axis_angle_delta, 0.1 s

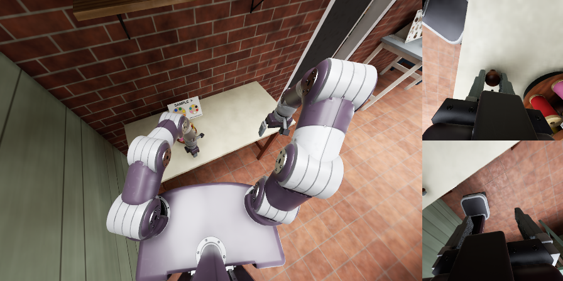R 385 -341 1131, 0 0 -100, 0 -100 0, 94. L 456 70 829, 0 1 -100, 87 49 1, 33. Base. Camera 10 -8 1741, 51 -5 -86, -10 -100 0

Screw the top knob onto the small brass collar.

right position: 0.0 0.0 0.0; rotation: -0.61 0.79 0.02 0.1
left position: 0.0 0.0 0.0; gripper: 2.0
base: 0.0 0.0 0.0
